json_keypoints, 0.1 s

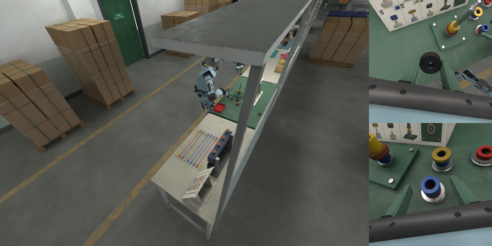R 395 -187 871, 82 18 -54, 22 -98 0, 74. L 461 156 1084, 31 -38 -87, -77 -64 0, 38. Base. Camera 442 -2267 2272, -28 67 -69, 94 32 -7
{"right": {"points": [296.7, -208.7, 936.1, 384.7, -140.5, 871.0, 405.2, -232.7, 870.7]}, "left": {"points": [424.0, 200.7, 1188.7, 438.1, 137.0, 1083.9, 483.1, 174.1, 1083.6]}, "base": [0.0, 0.0, 0.000]}

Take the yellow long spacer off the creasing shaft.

{"right": {"points": [289.1, -205.7, 962.0, 377.2, -137.6, 897.0, 397.7, -229.7, 896.7]}, "left": {"points": [423.8, 200.9, 1189.2, 440.2, 139.0, 1084.3, 480.7, 172.4, 1084.1]}, "base": [0.0, -0.1, 0.000]}
